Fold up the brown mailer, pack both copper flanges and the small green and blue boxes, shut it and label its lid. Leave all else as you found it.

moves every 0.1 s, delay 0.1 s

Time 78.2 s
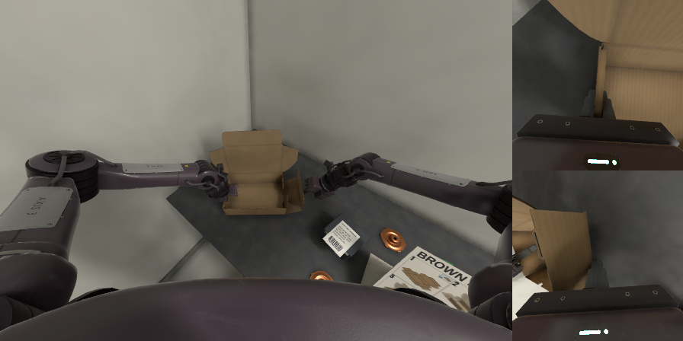C553 R541662348446583512584554500000e616567285 L467675355500591541600499501009e407570303 E500553

R490497499502501504500
R497498499
hold
hold
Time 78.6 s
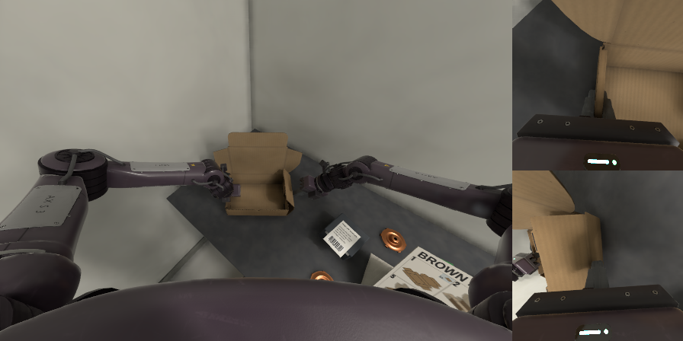C553 R539661347444581514582557500000e617567284 L468675355499591541600500501009e408570303 E500553

R503498499500500501516
R506497499500500502536
R507497499500500502500
R507497499500500502540
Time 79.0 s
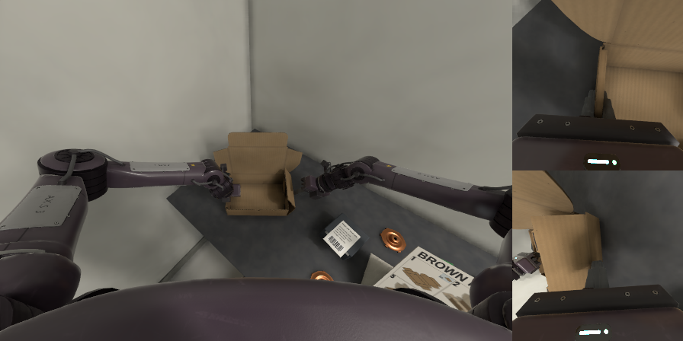C553 R541661347442580514581558500000e618567282 L468675355500591541600500501009e408570303 E500553

R505498499501500503540
R504499499502501502536
R502499499501501501500
R499499499
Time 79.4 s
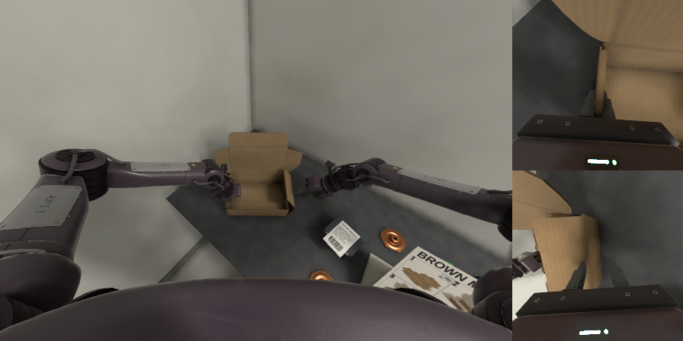C553 R543660347440578515579561500055e619567280 L468675355499591541600501501009e408570304 E500553

hold
hold
hold
hold
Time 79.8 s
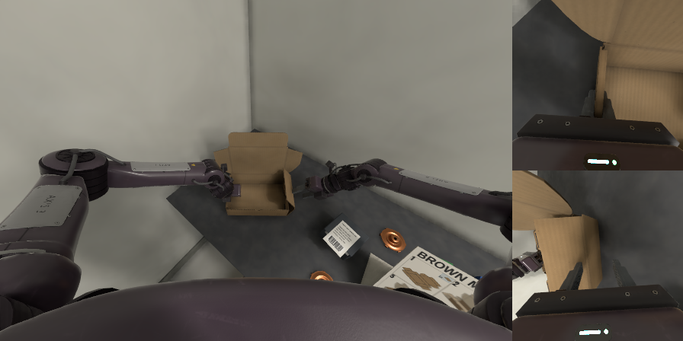C553 R543660347439578515579561500055e619567280 L468675355499591541600500501009e409570304 E500553

R499501499
hold
hold
hold
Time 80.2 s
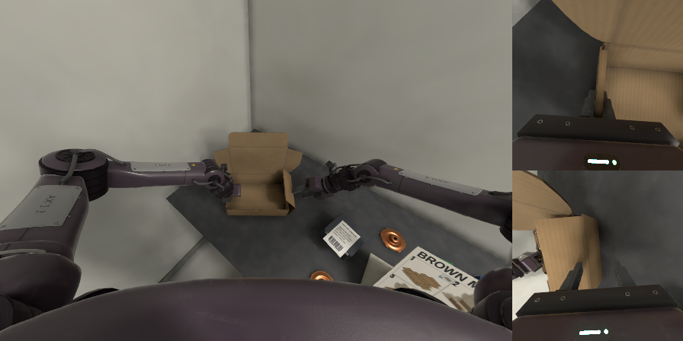C553 R543660347439578515579561500056e619567280 L468675355499591541600500501009e408570304 E500553

R489497502504503499500
R479494505508506497500
R474492508511508492500
R473492509512508488504e492501513
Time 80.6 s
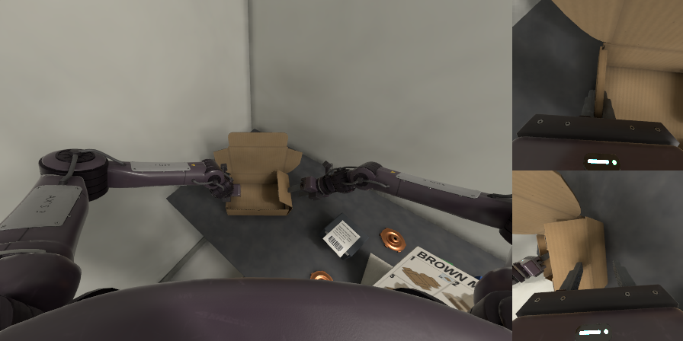C553 R536659349445579528582557500056e619568280 L468675355499591541600500501009e408570304 E500553

R476497510512508485500
R481503511512507482500
R486511510510504478500
R490513509507502475495
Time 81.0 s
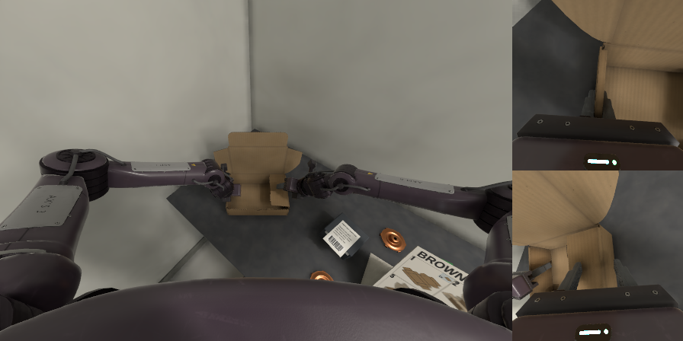C553 R527660353471584546594533500060e611571290 L468675355499591541600500502009e409570304 E500553

R495514506503501478500
R500514502499501483489
R504514500497500488500
R505514498496500492481
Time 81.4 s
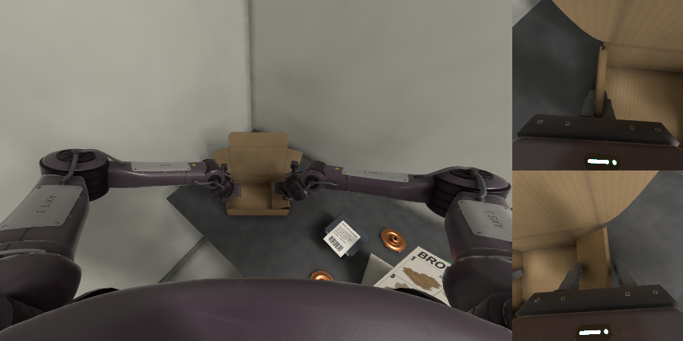C553 R527665355494588548600507500049e599574300 L469675355499591541600500502009e409570304 E500553

R506514497496500494500
R506513497497500495487
R506511499497500497500
R505508499497500499471
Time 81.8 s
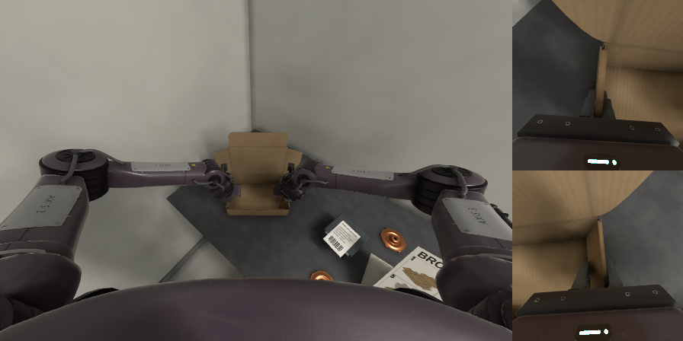C553 R529671354500590543600500500028e595576301 L469675355499591541600500502009e409570304 E500553

R505504499
R503500499
R500498500
R499496500
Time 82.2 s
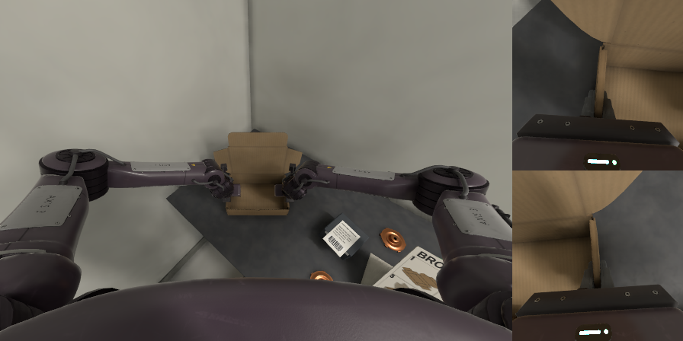C553 R531672354500591542600500501008e596576301 L468675355499591541600500501009e409570304 E500553

hold
hold
hold
hold
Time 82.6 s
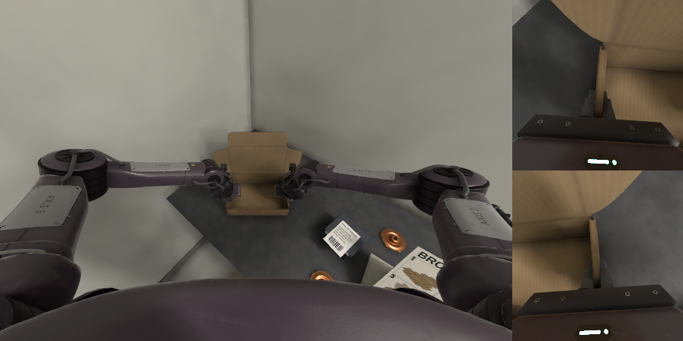C553 R531671354501591542600499501008e596576301 L469675355500591541600500501009e408570303 E500553

R499499500500501501506 L500505498502500500506
R500502500
R500506500
R500510500
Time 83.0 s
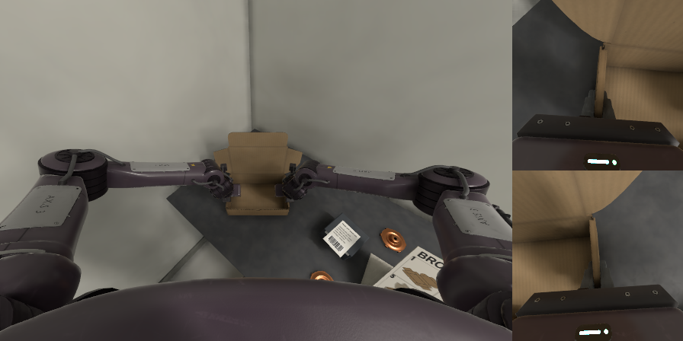C553 R531672355500591542600500501008e596576301 L468675355500591541600500502009e408570304 E500553

R500513500
R500516499500500500506
R500518499
R500517499
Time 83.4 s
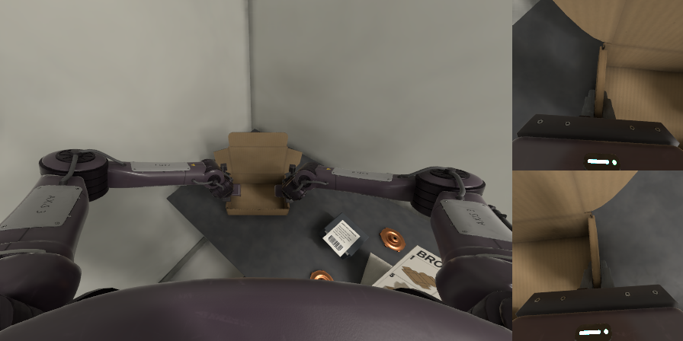C552 R531674356500591541600500500009e596577302 L469675356500591541600500502010e409570304 E500553

R500517499501500500516
hold
hold
hold
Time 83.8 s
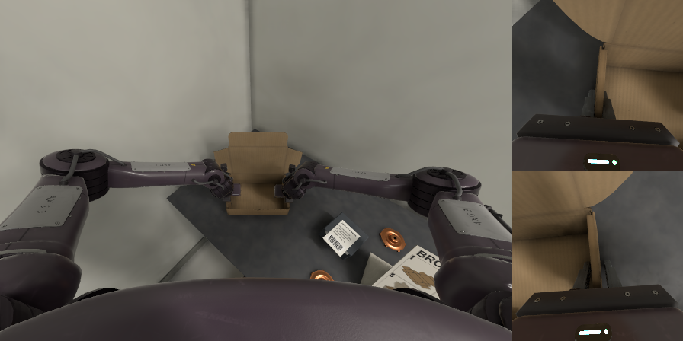C552 R531675355499592538600501500025e595577302 L469675356500591541600500502010e409570305 E500553

R501513501505500497500
R503513502505500491500e485506507
R504513502505500486500e476508511
R502514502506500489500e481508507
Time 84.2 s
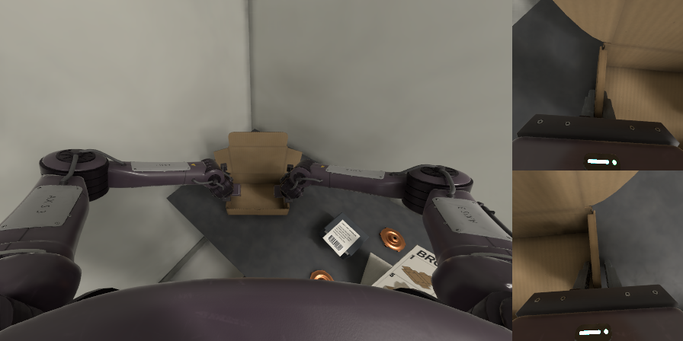C552 R532675355508592538600490502026e590578305 L468675356500591541600500502010e409570305 E500553

R501516502
hold
R502516501505503497500
hold
R501516501
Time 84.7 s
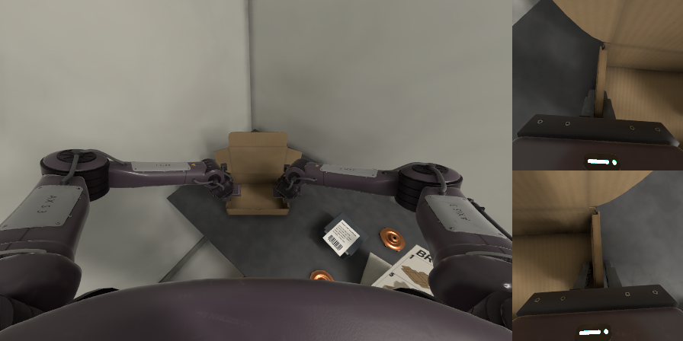C552 R532676356510592538599488503025e589578306 L468675356500591541600500502010e409570305 E500553

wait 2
R499499502505502504500 L500505498502500500490
R497481502505502510500
R498461501505501508500
R500451495504500504500 L500504498
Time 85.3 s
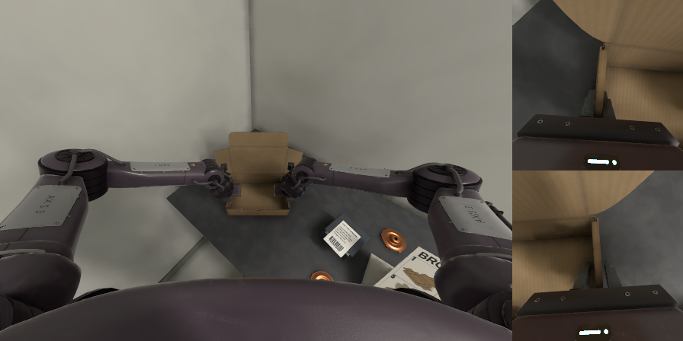C553 R531667354500592540600499502025e597573301 L469675355500591541600500502009e408570303 E500553

R503457489 L500502499
R507467486 L501500498
R513480481 L505499493
R518490476 L510500487
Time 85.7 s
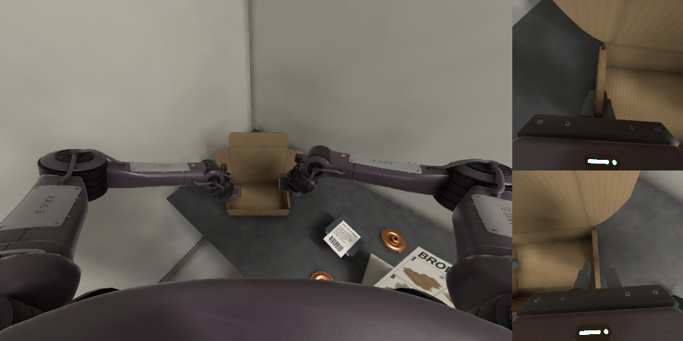C553 R535652349499591542600500502025e605568297 L470674354500591542600500502009e409570303 E500553

R520496473 L517500480
R518497475 L521500475
R511498485 L518500478
R503499495 L512501485501501501517
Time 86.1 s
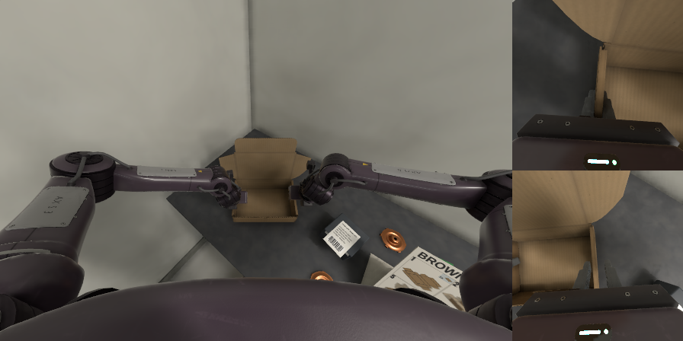C553 R541651340499591542600500502025e612566291 L477674345499591542600500502009e411573304 E500553

L505501493
L500502497500500500500
hold
L499498499
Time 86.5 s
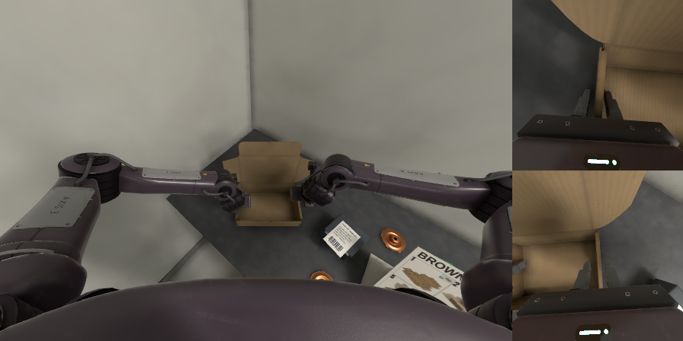C553 R542651340499591542600500502025e612566290 L479674343499591542600500502026e413574304 E500553

L499483498
L499464496
L499453491
L500452488500499500500e496480504
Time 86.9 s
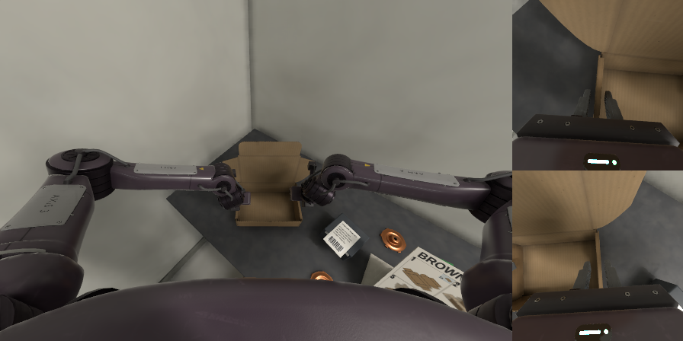C553 R542651340499591542600500502025e612566290 L479661341500590543600500501026e410569304 E500553

Re497498503 L500469491
hold
hold
hold
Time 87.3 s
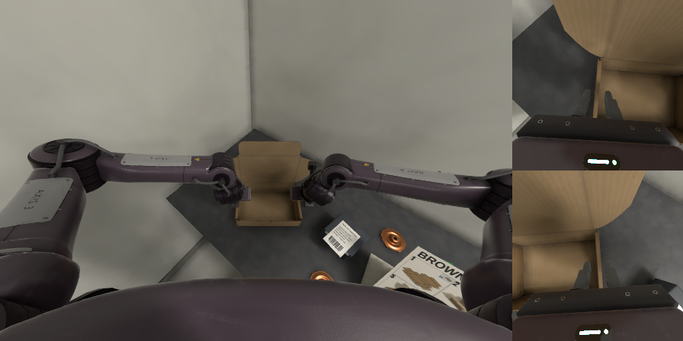C553 R542651340499591542600500502025e611565291 L479653339499591542600500502026e410565305 E500553

hold
hold
R500499498 L499499498
L499499497
hold
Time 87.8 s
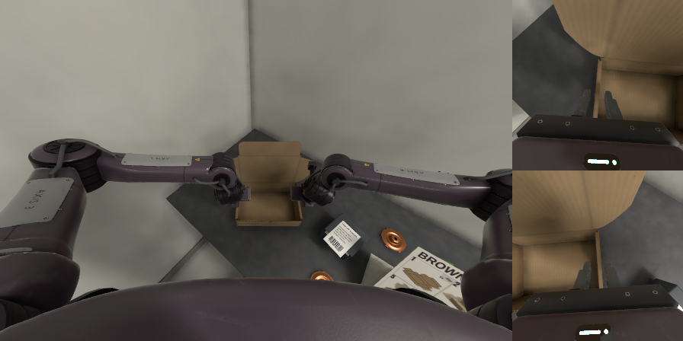C553 R542651340499591542600500502025e612565291 L479653339499591542600500502026e410565305 E500553

L499500499
hold
hold
R500499498 B496498500
B485492500
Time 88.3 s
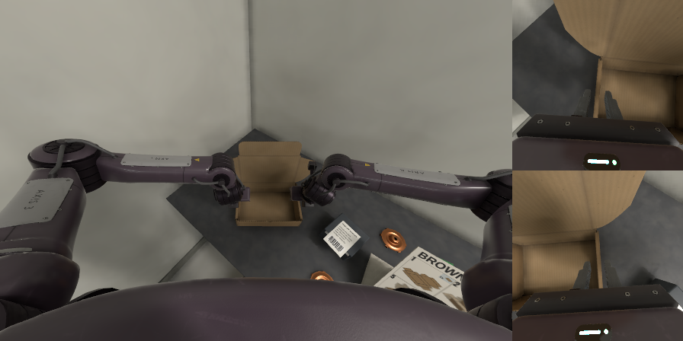C553 R542651339499591542600500502025e612565290 L479653339499591542600500502026e410565304 E500553

B473484500
B466480500
B467481499
B477487499
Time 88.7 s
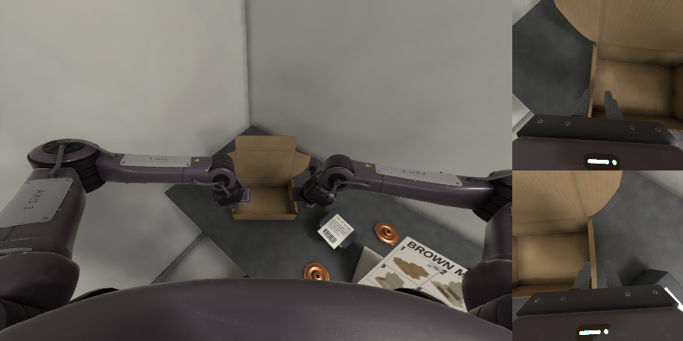C553 R542650338499591542600500502025e614565288 L479653338499591542600500502026e411565303 E500553

B491495500
hold
hold
hold
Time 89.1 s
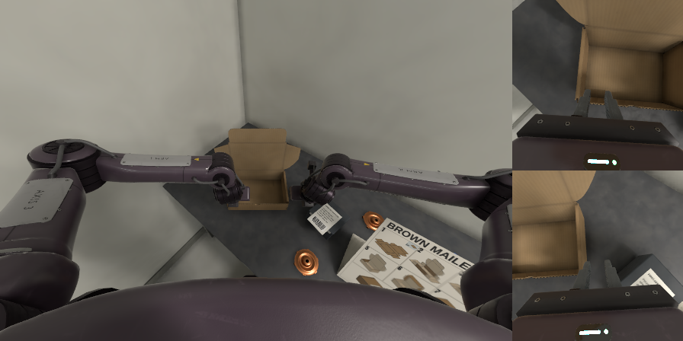C553 R541651340499591542600500502025e611565292 L478653340499591542600500502026e408565305 E500553

hold
hold
hold
hold
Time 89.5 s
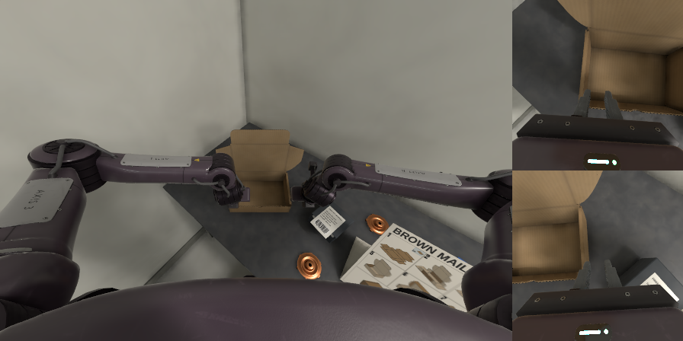C552 R542650339499591542600500502025e612565291 L479653339499590543600500502026e409565306 E500553

hold
hold
R523493505498503500540 L480492490499500500500
R548487509496505501540 L460483479498500500500
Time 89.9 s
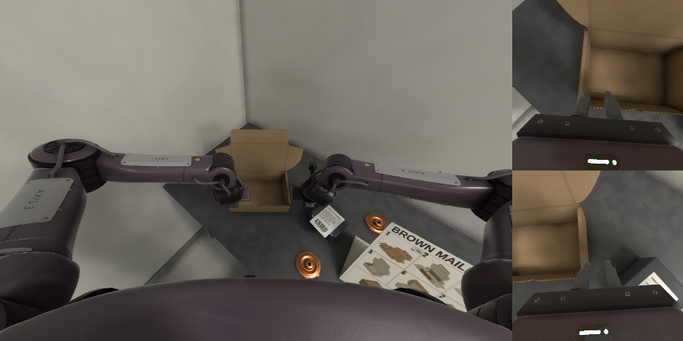C553 R543650339499591541600500502025e614564288 L478653338499591542600500502026e406564303 E500553

R555487511495506502540 L453479475498500500500
R554490511494507502540 L452479475497500500500
R554492508494506501540 L452479476497501500500
R555493503494506501540 L453480476497501500500
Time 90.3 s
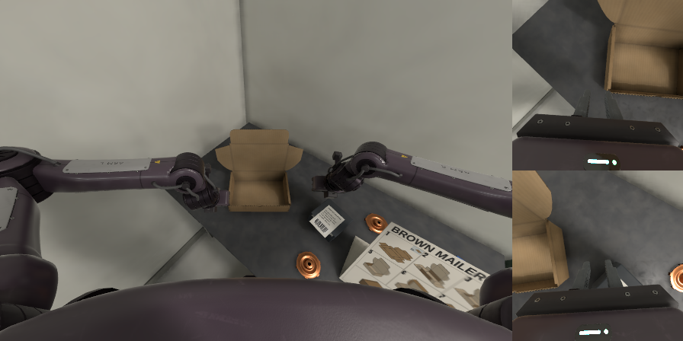C553 R567645346501594534600502492042e623559276 L457644328499592539600500502026e385557287 E500553

R557496495495507501540 L455479476497500500500
R560498489495507501540 L459480477497500500500
R560499484494506501538 L475487485
R558499482494506501500
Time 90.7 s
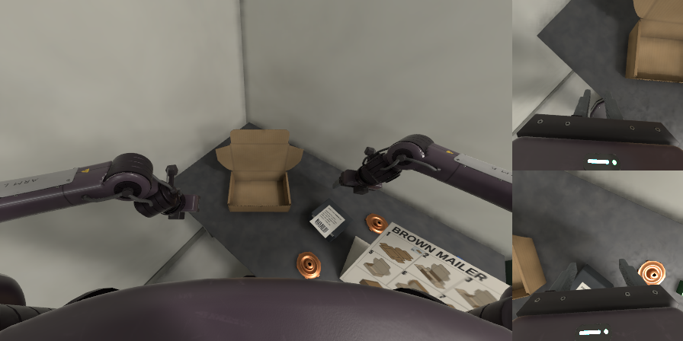C553 R594644344502597525598502482093e629555263 L440635318500594535600499501026e373553264 E500553

R555501481495506502500
R552503480495506502500
R550505476494507501500
R548507471494507501500
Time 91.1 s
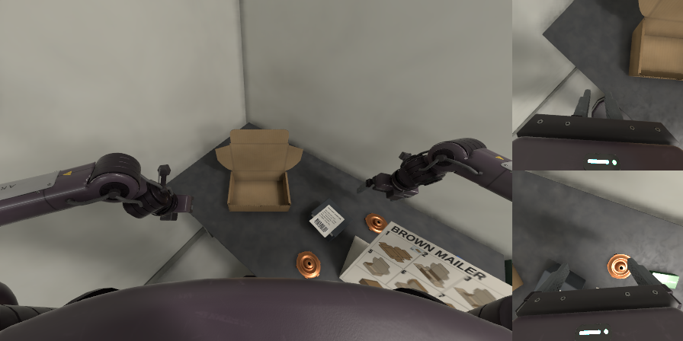C553 R618645336502599517596503472109e630553254 L439635318500594535600500501026e373553265 E500553

R544508465495506501500
R539509461495506501500
R537512458494507501500
R537513457494507501500
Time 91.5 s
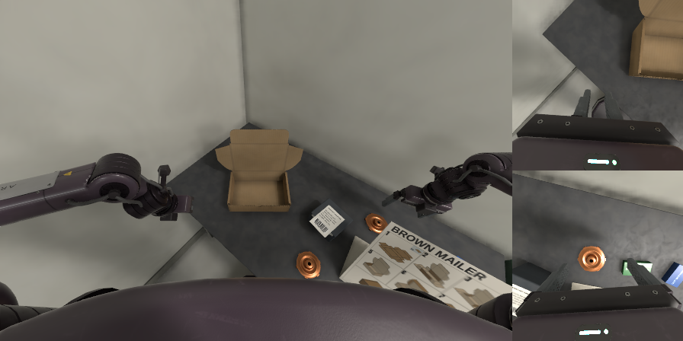C553 R637650321501600508593502463109e631551246 L439635318500594535600500501026e373553265 E500553

R538513455494506501500
R536511457495505501500
R521505473497503500500
R506500491
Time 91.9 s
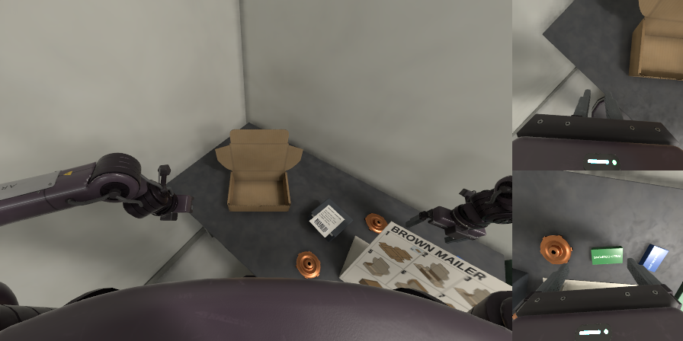C553 R654655303499600499589500455109e631549242 L439635318500594535600500501026e373553265 E500553

hold
R498499500
hold
hold
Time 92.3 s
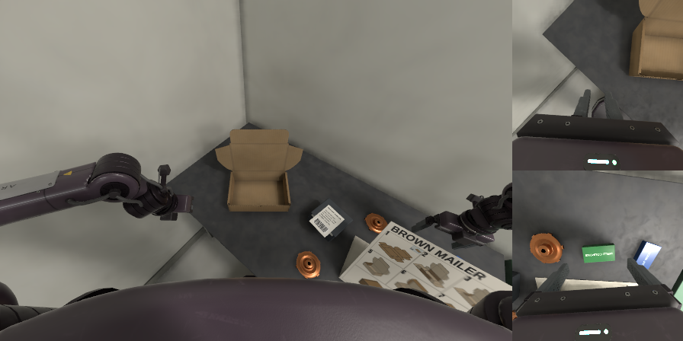C553 R654655302500600499589500455109e631549242 L439635318500594535600500501026e373553265 E500553

R500516498
R500533497501501500500
R499540498
R499537499
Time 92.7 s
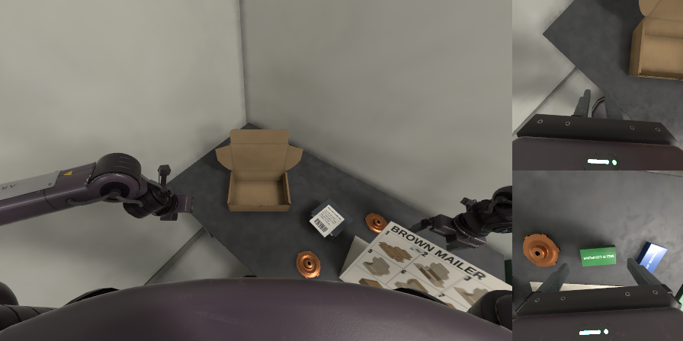C552 R655665302500600500589500454109e631552247 L439635318500594535600500501026e373553265 E500553

R498527499
R497515498
R498506497
hold
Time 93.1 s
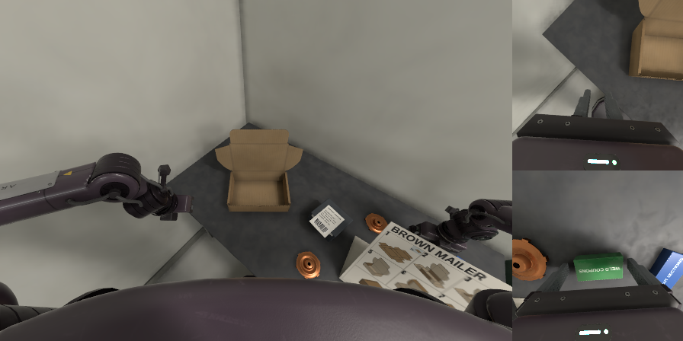C553 R654676301500600500589500454109e631556250 L439635318500594535600500501026e373553265 E500553

hold
R499499500500500500460
R499499500500500500460
R499498500500500500460
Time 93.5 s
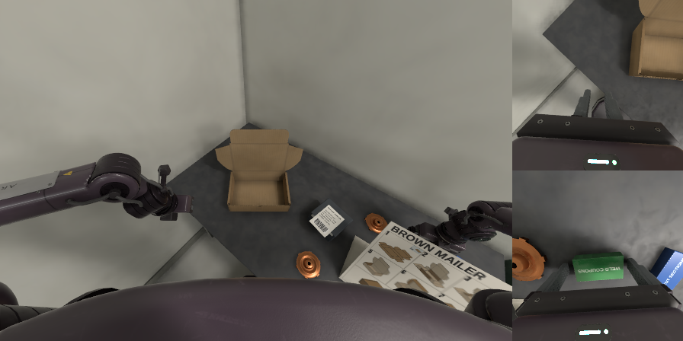C553 R654676301500600500589500454109e631556251 L439635318500594535600500501026e373553265 E500553

R499498499
R499499499500500499460
R499499499500500499490
R499499499500500500490
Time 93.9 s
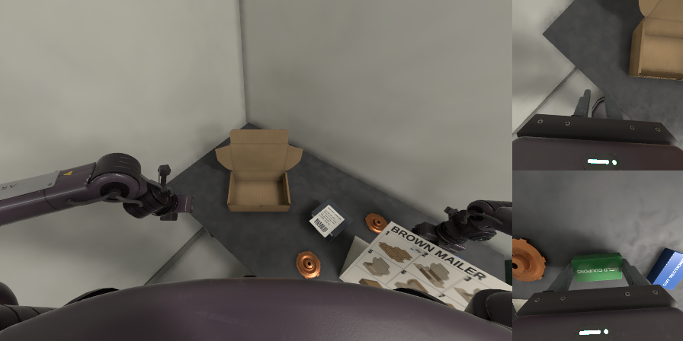C553 R654676302500600500589500454084e631556251 L439635318500594535600500501026e373553265 E500553

R499499499500500500490
hold
hold
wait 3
R499486499
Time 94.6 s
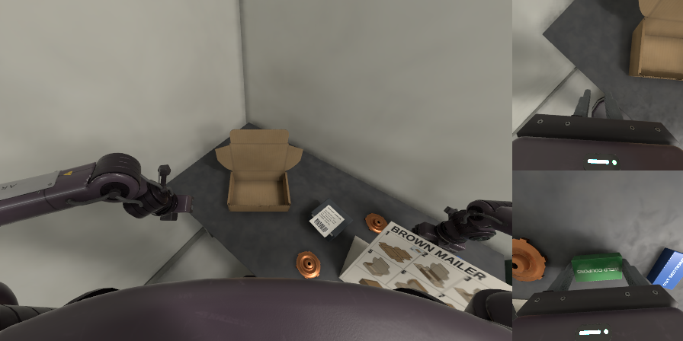C553 R654676302500600500589500454084e631556251 L439635318500594535600500501026e373553265 E500553

R499471499
R497458500
R493451502
R486456511500498501500
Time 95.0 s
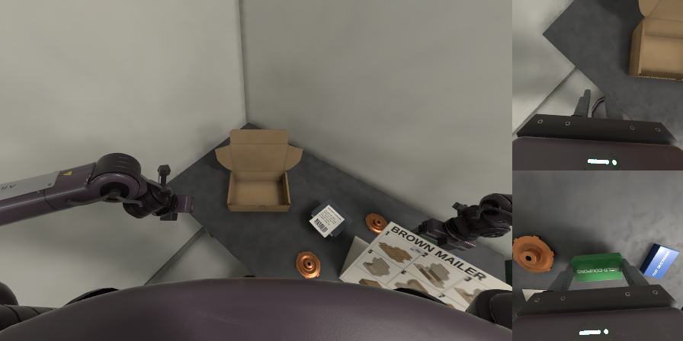C553 R653662302500600500589500454084e631550242 L439635318500594535600500501026e372553265 E500553

R478466523500497500500
R469477535500496500500
R463484542499495500500
R460488543499495500500
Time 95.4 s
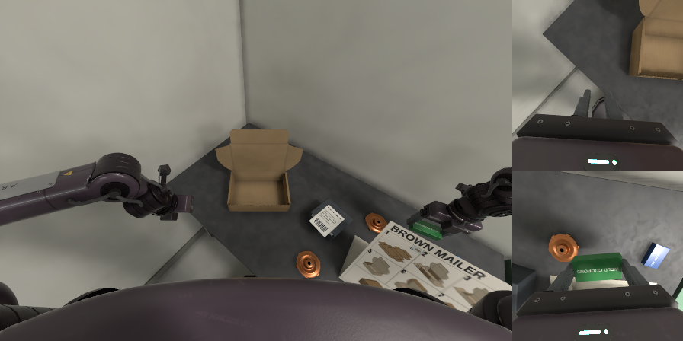C552 R642649314500600500591500458084e631551249 L439635319500594535600500501026e373553266 E500553

R458489542500495500500
R455490538501494500500
R453492534501494500500e492507536
R450494528500495500500e490505536
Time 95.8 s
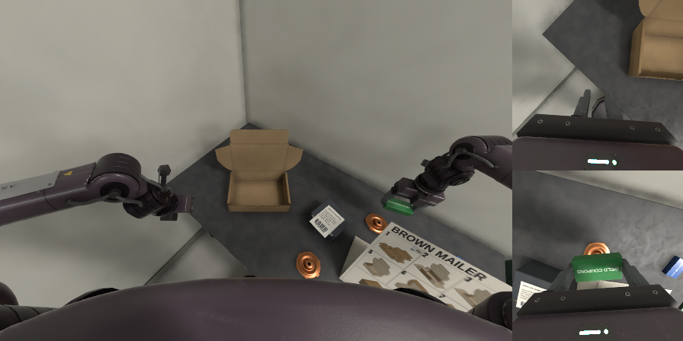C553 R623645331500600500594500466084e628556263 L439635318500594535600500501026e373553265 E500553

R448495523500495500500
R445496516500494500500
R442496513500494501500e487498531
R440498512500494501500e484489535
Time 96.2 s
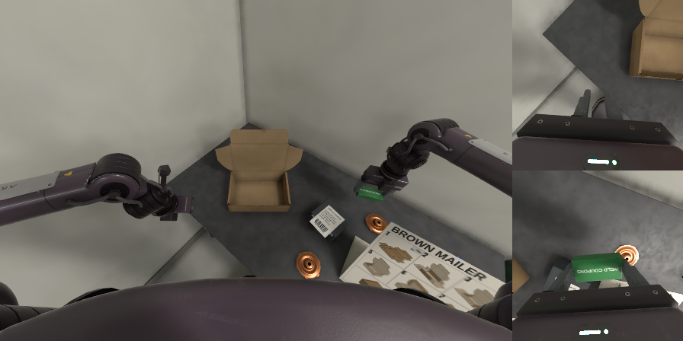C553 R599644341500600499597500474084e623557275 L439635318500594535600500501026e373553265 E500553

R440499512501494500500e480486538
R439500509500495500500e476486539
R439500506500495500500e473492537
R440503503500494500500e471500534
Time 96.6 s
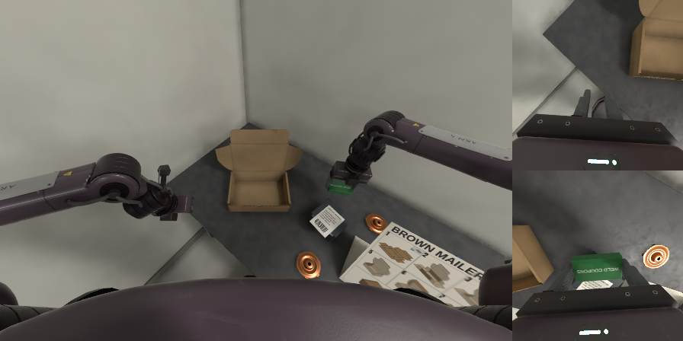C553 R573644345500600499598500483084e613551291 L439635318500594535600500501026e373553265 E500553

R441506500500494501500e469503533
R442507499500495501500e466498531
R443507498501495500500e462499531
R440507498501494500500
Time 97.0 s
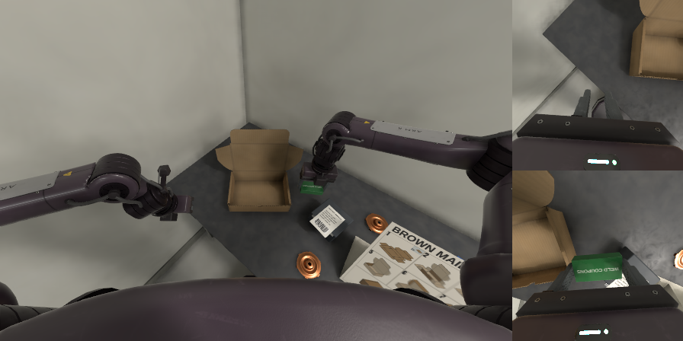C553 R546647345500600499600500491084e599551305 L439635318500594535600500501026e373553264 E500553

R439508496500494500500
R440507496500495501500
R446506495500495501500
R468503496
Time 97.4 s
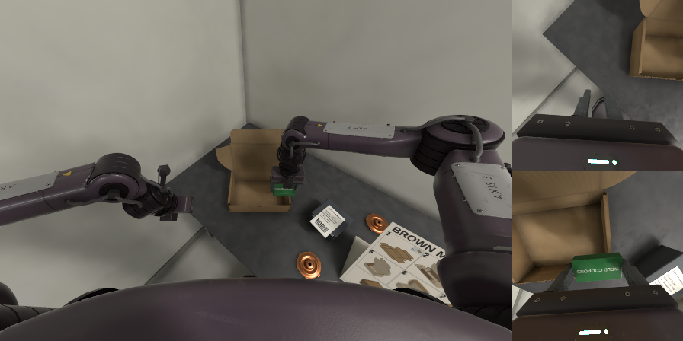C553 R520650344500600499600500500084e579555314 L439635318500594535600500501026e374553264 E500553

hold
R502499498
hold
hold
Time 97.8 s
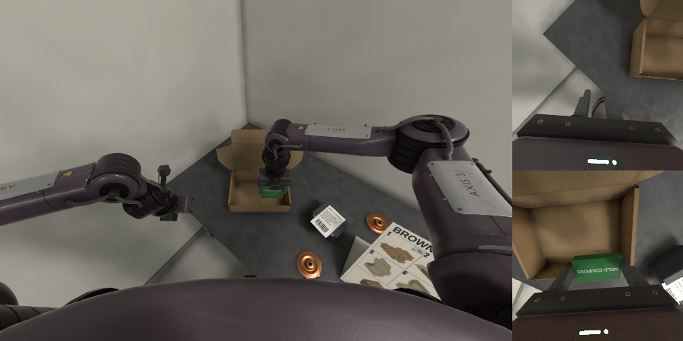C553 R515651343500600500600500501084e578556314 L439635318500594535600500501026e374553265 E500553

hold
R501498500
hold
hold
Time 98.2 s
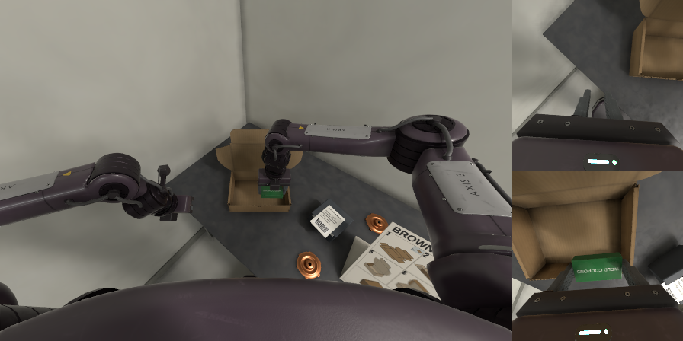C553 R515651343500600500600500501084e578556314 L439635318500594535600499501026e374553264 E500553

hold
R501519498
R500539498
R499548497
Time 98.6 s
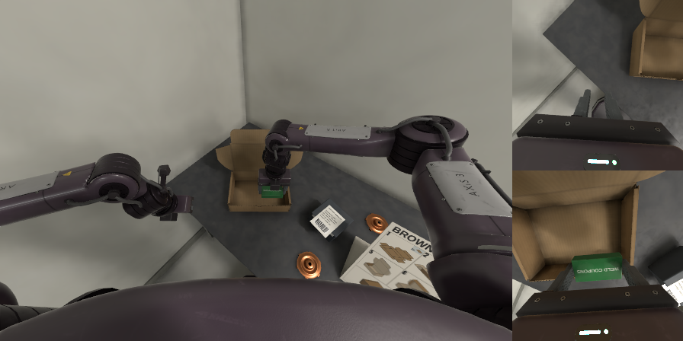C553 R515657343500600499600500501084e576561314 L439635318500594535600500501026e373553265 E500553

R498546497501500500500
R499533497
R500517499501500500514
R501506499500500500511e494501501
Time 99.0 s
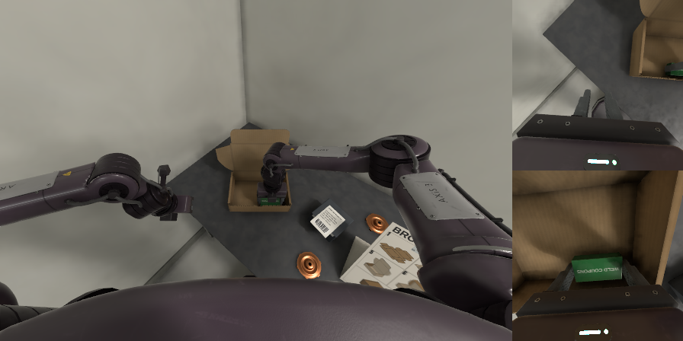C553 R514674342500600500600500501084e572569313 L439635318500594535600499501026e374553264 E500553

R501501498
hold
hold
L501499499
